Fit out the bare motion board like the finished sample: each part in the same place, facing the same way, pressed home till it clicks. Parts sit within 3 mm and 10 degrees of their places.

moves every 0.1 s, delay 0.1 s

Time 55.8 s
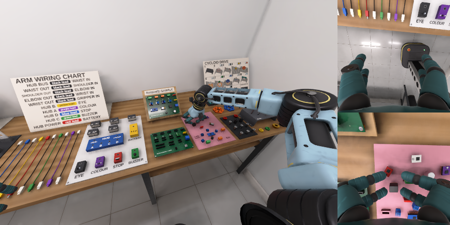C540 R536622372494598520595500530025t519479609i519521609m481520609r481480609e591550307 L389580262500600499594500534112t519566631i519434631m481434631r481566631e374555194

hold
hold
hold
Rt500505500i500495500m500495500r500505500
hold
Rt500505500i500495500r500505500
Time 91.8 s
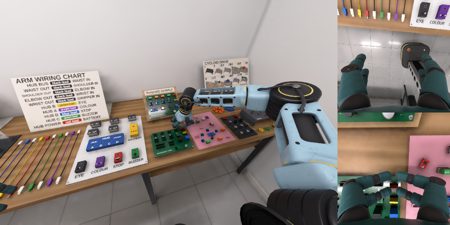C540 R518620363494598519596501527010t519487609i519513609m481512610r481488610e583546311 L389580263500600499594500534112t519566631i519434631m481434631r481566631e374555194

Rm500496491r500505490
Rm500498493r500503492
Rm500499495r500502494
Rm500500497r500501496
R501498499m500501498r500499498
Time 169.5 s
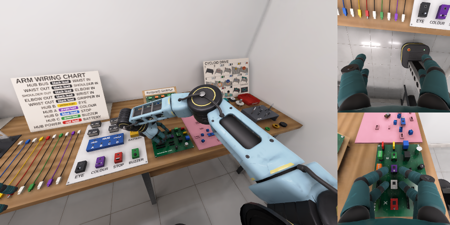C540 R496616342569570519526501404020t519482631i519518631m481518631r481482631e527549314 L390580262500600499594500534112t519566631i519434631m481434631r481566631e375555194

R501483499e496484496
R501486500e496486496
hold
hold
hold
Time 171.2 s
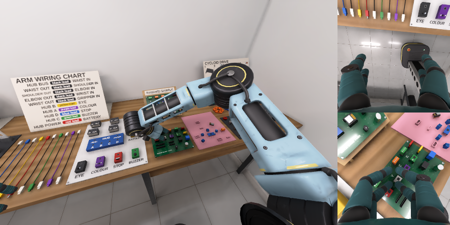C540 R490613343527581553589500455002t519492631i519510631m481509631r481491631e546535316 L390580262500600500594500534112t519566631i519434631m481434631r481566631e375555194

R485502497489443502500i500496500r500504500e545497500
R488501497491454501500i500496500
R492501498494466501500t500501500i500497500m500498499r500502499
R496502499496480501500t500504498i500495498m500493497r500507497
R498505500498490500500
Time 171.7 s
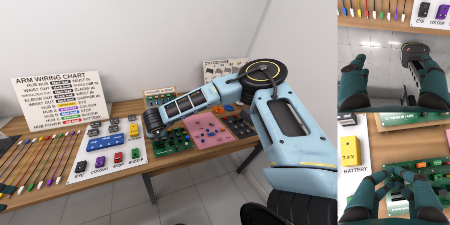C540 R483614342489588547598500521000t519494632i519508631m481507632r481493632e559534315 L389580262500600500594500534112t519566631i519434631m481434631r481566631e374555194

R499509502
R500512503
R501514504
R501515505r500505498
Rm500494498
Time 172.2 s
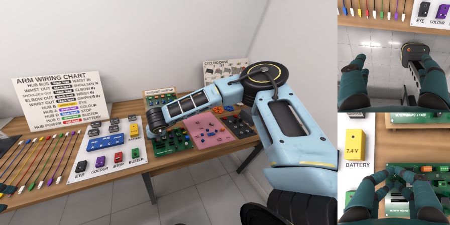C540 R482615343487588546596500527000t519495631i519508631m481506631r481495631e559536317 L389580263500600500594500534112t519566631i519434631m481434631r481566631e374555195

R501513504
R502506502i500496498r500504499
R502500500m500495498
R503497499
R504495500499501500500t500503499
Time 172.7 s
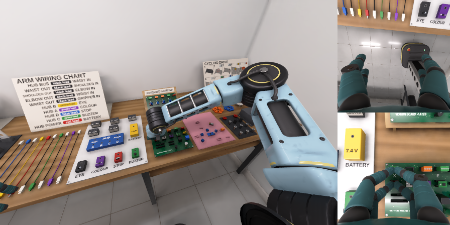C540 R482615343487589545596500527000t519495631i519508631m481506631r481494630e560535316 L389580263500600499594500534112t519566631i519434631m481434631r481566631e374555194

R515496505489501497500
R525497510479500494500i500496498r500504498
R528499512475500494500
R524501510478500495500t500502499
R515503506485500497500
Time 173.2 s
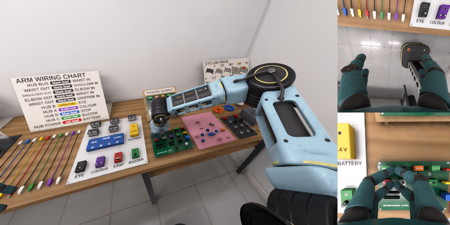C540 R489615345492596526596500527000t519495631i519508631m481506631r481494631e565538315 L389580262500600500594500534112t519566631i519434631m481434631r481566631e374555194

R508505503m500496498
R503509501497500499500
R502512501
R501513501i500497498
R501514501r500503499
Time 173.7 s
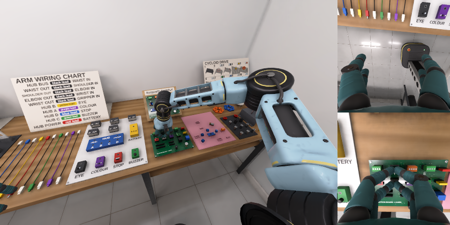C540 R492617346494598516596501527000t519495631i519508631m481507630r481494630e565540317 L389580263500600500594500534112t519566631i519434631m481434631r481566631e374555194

hold
R502511501
R502505500
R502498500t500502499
R502495499
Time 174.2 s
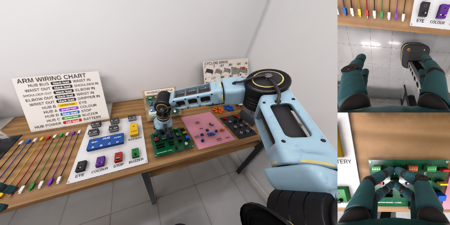C540 R492617346495599515596501527000t519495631i519508630m481507630r481494630e565540317 L389580263500600499594500534112t519566631i519434631m481434631r481566631e374555195

R504493500504500501500m500496499
R516492501514500503500i500496499r500503499e520488492
R528492502523500506500
R531494502525500507500
R526496501521500507500e537502488
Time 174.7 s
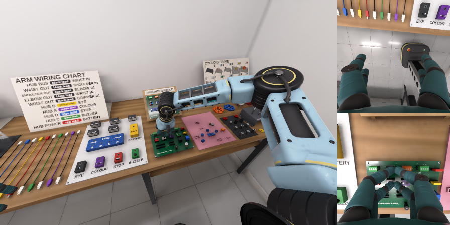C540 R497614347492595531596500527000t519495631i519508630m481507630r481493630e574537313 L390580262500600499594500534112t519566631i519434631m481434631r481566631e375555194

R516500500514500505500e523510494
R507504500e513513499
R502509501e503511502
R500512502
R501513503
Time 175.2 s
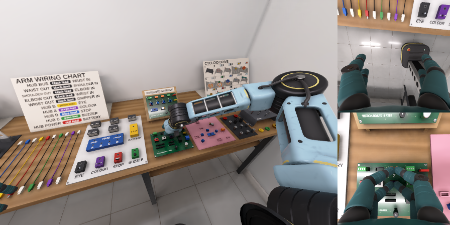C540 R501615348487588545596501527000t519495631i519508631m481507630r481494630e580540311 L389580262500600499594500534112t519566631i519434631m481434631r481566631e374555194

R501514504m500497499
hold
R501512503
R502505501r500502500
R503499498
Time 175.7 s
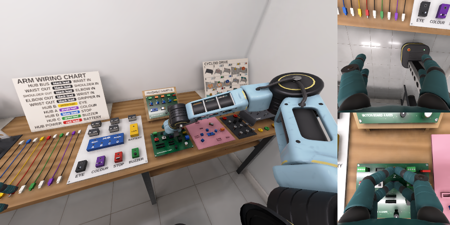C540 R501616349487588545596501527000t519495631i519508631m481507629r481494629e579541313 L389580263500600500594500534112t519566631i519434631m481434631r481566631e374555195

R503496498
R505494499
R515493502
R526494505
R529497507
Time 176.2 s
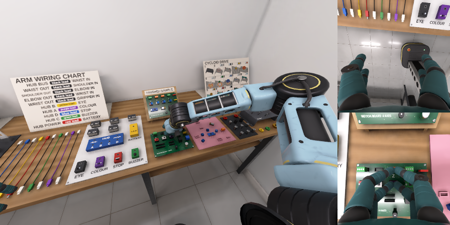C540 R504614348487588545596501527000t519495631i519508631m481506630r481493630e584540309 L389580262500600499594500534112t519566631i519434631m481434631r481566631e374555194

R525500506
R516503504e514509494
R509505502e507510498
R503509502i500497499r500503499
R501512503
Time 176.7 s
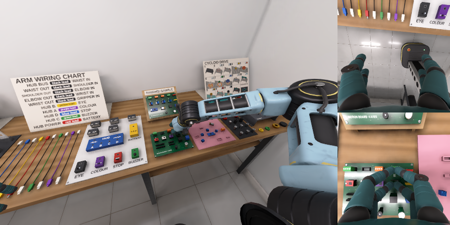C540 R511615350487588545596501527000t519495631i519508631m481506630r481493630e590544307 L389580262500600499594500534112t519566631i519434631m481434631r481566631e374555194

R500513503r500503499
R500514504
hold
R501511503
R502505501
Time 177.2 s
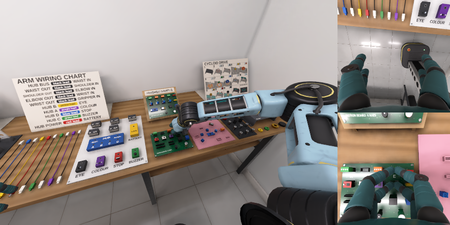C540 R511616352487588545596501527000t519495631i519508631m481507629r481494629e589545309 L389580263500600500594500534112t519566631i519434631m481434631r481566631e374555195

R503497499
R503489498
R502482498
R501482497
hold
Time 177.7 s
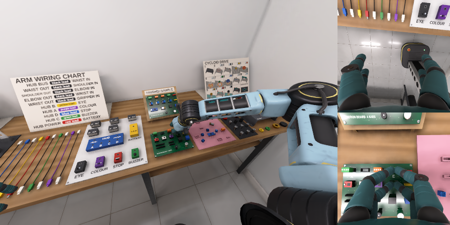C540 R511612350487588545596501527000t519495631i519508631m481507630r481493630e590544306 L389580262500600499594500534112t519566631i519434631m481434631r481566631e374555194

hold
hold
hold
Rm500496499
R502498500t500501499
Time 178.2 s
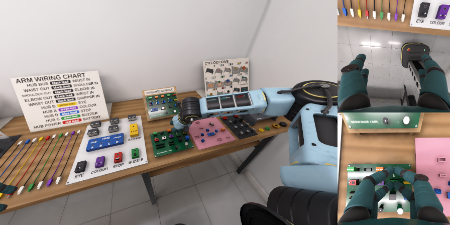C540 R511610350487588545596501527000t519495631i519508631m481507630r481493630e591543306 L389580262500600499594500534112t519566631i519434631m481434631r481566631e374555194

R510492502500501500500t500498499i500500499m500501499r500499499
R522487505501503500500t500491500i500506500m500509500r500492500
R542486509502505500500t500487501i500511501m500514501r500487501
R560489514503508501500t500488501i500510501
R572494516503511501500
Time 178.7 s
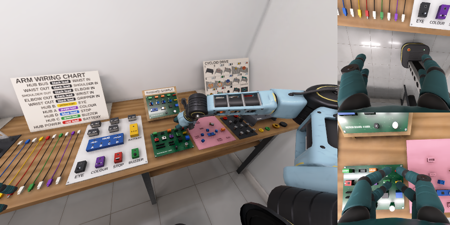C540 R525606354489587548598501521019t519482631i519517631m481518631r481482631e599546299 L389580262500600499594500534112t519566631i519434631m481434631r481566631e374555194

R577498518503513501500t500498500m500503500r500497500
R579502518503513500500i500501500
R575505517503512499500m500499500r500501500
R558515512503509499500
R537523507502506499500i500499500
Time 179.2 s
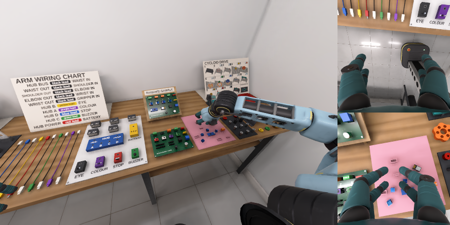C540 R551607360495585552600502507021t519481631i519519631m481519631r481481631e613557282 L389580263500600499594500534112t519566631i519434631m481434631r481566631e374555194

R518521503m500499500
Rt500501500m500499500r500501500
hold
R501501499
hold
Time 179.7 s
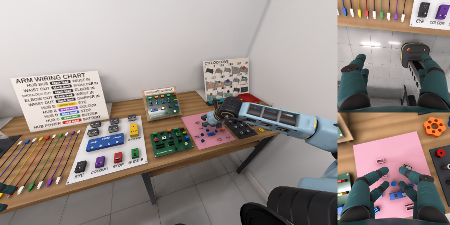C540 R556613361497585553600501504019t519482631i519518631m481518631r481482631e614559280 L389580263500600499594500534112t519566631i519434631m481434631r481566631e374555194

hold
R500506499500501500500
R500511498500502499500
R500516498
R500516498
R501514499
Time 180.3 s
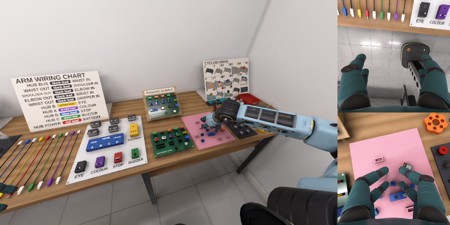C540 R556617360499585553600500502019t519482631i519518631m481518631r481482631e613559281 L389580263500600499594500534112t519566631i519434631m481434631r481566631e374555194

R501510499
R500506499
R500503499
hold
hold
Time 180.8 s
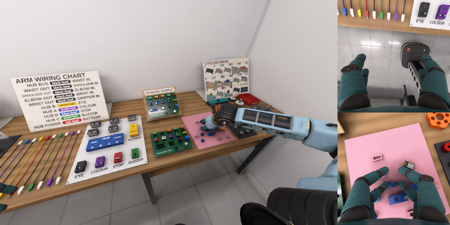C540 R556620360499585553600500502019t519482631i519518631m481518631r481482631e613559282 L389580263500600499594500534112t519566631i519434631m481434631r481566631e374555194

hold
Rt500505500i500495500m500495500r500505500
hold
Rt500505500i500495500m500495500r500505500
Rt500505500i500494500m500494500r500505500
Rt500505500i500495500m500494500r500505500
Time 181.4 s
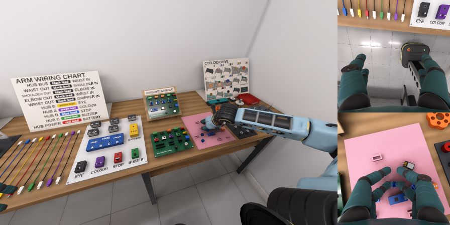C540 R556620360499585553600500502008t519488631i519513631m481514632r481487631e613559282 L389580263500600499594500534112t519566631i519434631m481434631r481566631e374555194

Rt500505500i500495500m500499500r500500499
Rt500505500i500494500r500500499
Rt500503500i500496500m500496499r500502499
Rt500502499i500495498m500491497r500508498
Rt500505497i500491495m500486495r500513496
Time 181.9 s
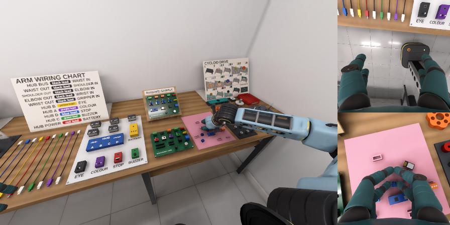C540 R556620360499585553600500502000t519493631i519507632m481513632r481487631e613559282 L389580263500600499594500534112t519566631i519434631m481434631r481566631e374555194

Rt500507496i500488493m500484493r500516494
Rt500501499i500498498m500492497r500507498
Rr500506498
Ri500498499
hold
R500498500
R500495500
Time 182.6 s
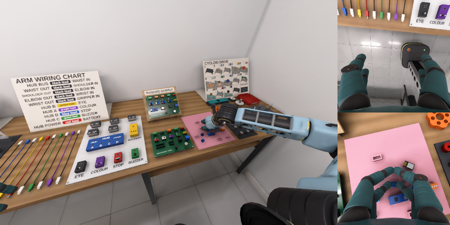C540 R556620360499585553600500502000t519493630i519507630m481513632r481488632e613559282 L389580263500600499594500534112t519566631i519434631m481434631r481566631e374555194

R500491500
R500486499
R500475498501504501500
R498466498501509500500
R485467495501517500500
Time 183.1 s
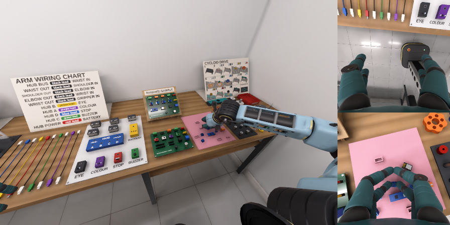C540 R555611360501585553600500497000t519493630i519507630m481513632r481488632e613558281 L389580263500600499594500534112t519566631i519434631m481434631r481566631e374555194

R470474491500524500500
R459484489500530500500
R454490487500533500500
R454494486500534500500
R454496486500535500500
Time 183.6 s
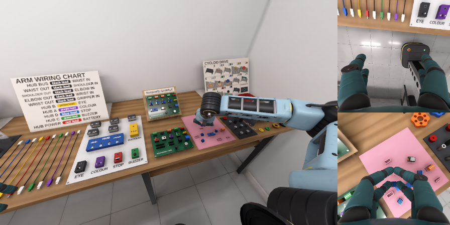C540 R542606356520585549592500461000t519493630i519507630m481513632r481488632e600549299 L389580263500600499594500534112t519566631i519434631m481434631r481566631e374555194

R454498486500536500500
R454499485500536500500e431486538
R453500485500536500500
R453501484501536500500
R451503483500534500500e430494518
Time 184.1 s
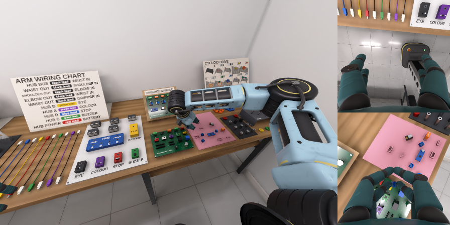C540 R522606350543585531558500419000t519493630i519507630m481513632r481488632e574544315 L389580262500600499594500534112t519566631i519434631m481434631r481566631e374555194

R451504483500532500500e430491511
R457508485500528500500e438491505
R465513488501523501500e452498502
R479517493501515501500
R490518496
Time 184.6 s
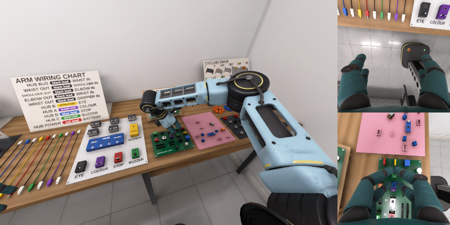C540 R508610346551584516529500404000t519493630i519507630m481513632r481488632e551542318 L390580262500600499594500534112t519566631i519434631m481434631r481566631e375555194

R498514498500504501500
hold
hold
hold
hold
R501500500
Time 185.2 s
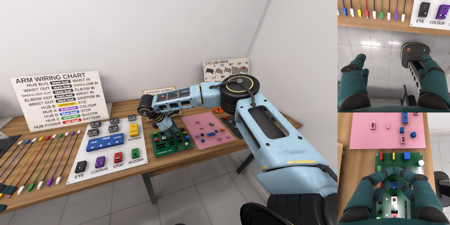C540 R507613345551585514526500403000t519493630i519507630m481513632r481488632e550544318 L390580262500600499594500534112t519566631i519434631m481434631r481566631e374555194

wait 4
R501501499500499500500
R500502499501498500500
R500503499
hold
R501502500500499500500
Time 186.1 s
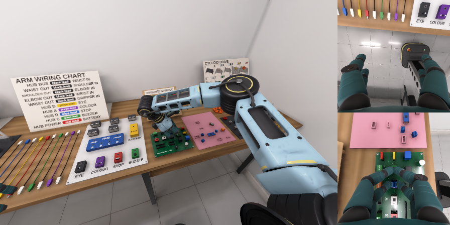C540 R506614345551585515528501404000t519493630i519507630m481513632r481488632e549545318 L390580262500600499594500534112t519566631i519434631m481434631r481566631e374555194

R501502500
R501502500
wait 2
Rt500500499i500499499m500494498r500505498
Rt500495500i500505500m500499499r500500499
Rt500489500i500511500m500505499r500494499
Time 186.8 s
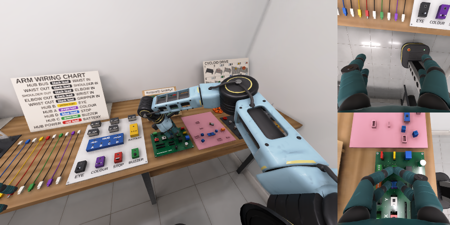C540 R506615346551585516528501404000t519493630i519507630m481513632r481488632e549545319 L389580262500600500594500534112t519566631i519434631m481434631r481566631e374555194

Rt500488501i500513501m500507499r500492500
Rm500507499r500492500
Rm500505500r500496500
Rm500502500
Rt500499500
